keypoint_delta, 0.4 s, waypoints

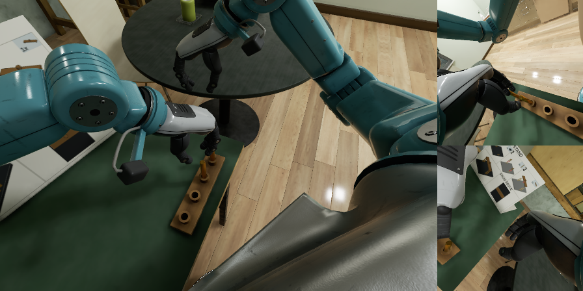R -41 299 362, 0 100 0, -98 0 22, 30, tips 15 25 124, 21 69 126, 4 70 125. L -41 340 215, 0 100 0, -83 0 -56, 25, tips 15 -27 124, 21 -67 125, 4 -67 125. Base. Head -37 56. Camera 466, 0 82 57, 100 0 0

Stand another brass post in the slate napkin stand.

R500500500504500499495500501t500500500m500500500 L504503502504500504496499499t500500500i500500500m500500500 B500500500
